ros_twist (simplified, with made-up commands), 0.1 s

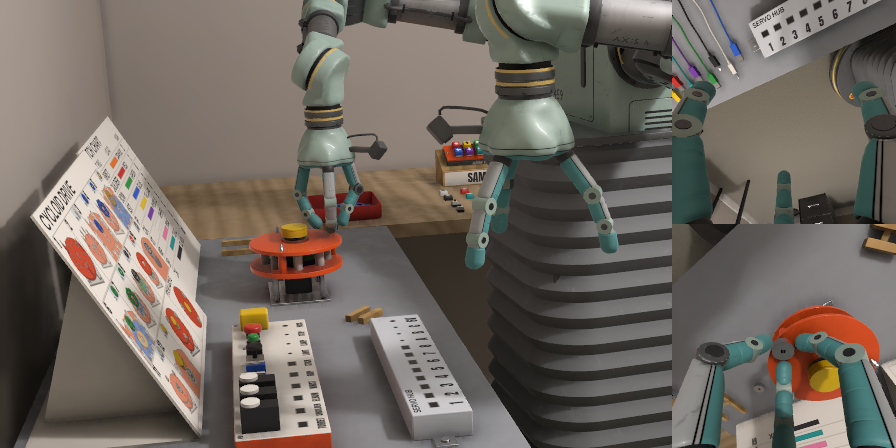R 473 -83 107, 0 0 -100, 93 37 0, 28, tips 0 -22 146, 19 11 147, -19 11 147. L 378 509 209, 0 0 -100, 0 -100 0, 142, tips 0 82 147, 71 -41 147, -71 -41 147. Base. Camera 780 1525 494, -19 -95 -23, -98 21 -6

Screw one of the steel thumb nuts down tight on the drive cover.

right_twist: {linear: {x: -0.003, y: -0.004, z: -0.015}, angular: {x: -0.01, y: 0.01, z: -0.08}}
right_gripper: {position: 0.021}
right_thumb: {thumb_x: 0.000, thumb_y: 0.014, thumb_z: 0.005}
right_index: {index_x: -0.013, index_y: -0.007, index_z: 0.001}
right_middle: {middle_x: 0.013, middle_y: -0.005, middle_z: 0.001}
left_twist: {linear: {x: 0.000, y: 0.000, z: 0.000}, angular: {x: 0.00, y: 0.00, z: 0.00}}
left_gripper: {position: 0.142}
left_thumb: {thumb_x: 0.000, thumb_y: 0.000, thumb_z: 0.000}
left_index: {index_x: 0.000, index_y: 0.000, index_z: 0.000}
left_middle: {middle_x: 0.000, middle_y: 0.000, middle_z: 0.000}
cmd_vel: {linear: {x: 0.000, y: 0.000}, angular: {z: 0.00}}
